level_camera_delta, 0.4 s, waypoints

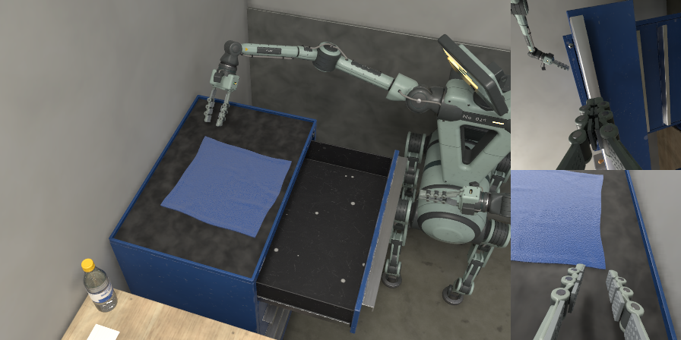R -189 1307 1377, -30 77 -57, -86 5 52, 36. L 492 1407 1102, -93 18 32, 17 98 -6, 0. Camera 1535, -3 75 66, 100 4 0

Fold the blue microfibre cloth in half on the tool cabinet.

R465532466495500502500 L500500500
